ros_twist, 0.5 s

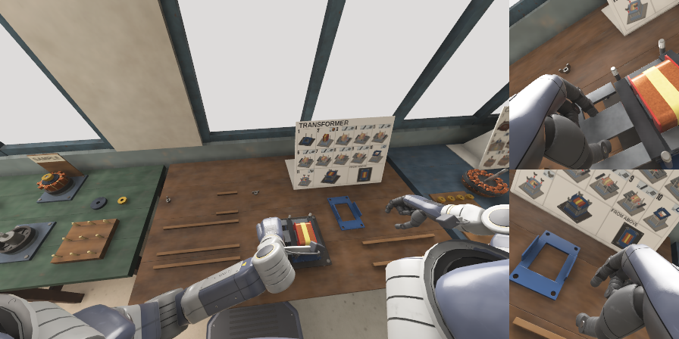R 307 -500 917, 1 19 -98, 100 -1 1, 24, tips 15 20 124, 15 74 125, 6 44 74, -10 41 66, -21 39 59. L 299 -106 872, 3 -17 -98, -100 0 -3, 19, tips 16 -25 124, 16 -71 125, 6 -45 62, -10 -43 56, -22 -42 51. Base. Camera 109 -10 1455, 65 -7 -76, -10 -99 0

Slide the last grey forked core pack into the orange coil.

right_twist: {linear: {x: 0.000, y: 0.000, z: 0.000}, angular: {x: 0.00, y: 0.00, z: 0.00}}
right_gripper: {position: 0.024}
right_thumb: {thumb_x: 0.000, thumb_y: 0.000, thumb_z: 0.000}
right_index: {index_x: 0.000, index_y: 0.000, index_z: 0.000}
right_middle: {middle_x: 0.000, middle_y: 0.000, middle_z: 0.000}
right_ring: {ring_x: 0.000, ring_y: 0.000, ring_z: 0.000}
right_little: {little_x: 0.000, little_y: 0.000, little_z: 0.000}
left_twist: {linear: {x: -0.001, y: -0.022, z: 0.000}, angular: {x: 0.00, y: 0.00, z: 0.00}}
left_gripper: {position: 0.004}
left_thumb: {thumb_x: 0.000, thumb_y: 0.000, thumb_z: 0.000}
left_index: {index_x: 0.000, index_y: 0.000, index_z: 0.000}
left_middle: {middle_x: 0.000, middle_y: 0.000, middle_z: 0.000}
left_ring: {ring_x: 0.000, ring_y: 0.000, ring_z: 0.000}
left_little: {little_x: 0.000, little_y: 0.000, little_z: 0.000}
cmd_vel: {linear: {x: 0.000, y: 0.000}, angular: {z: 0.000}}
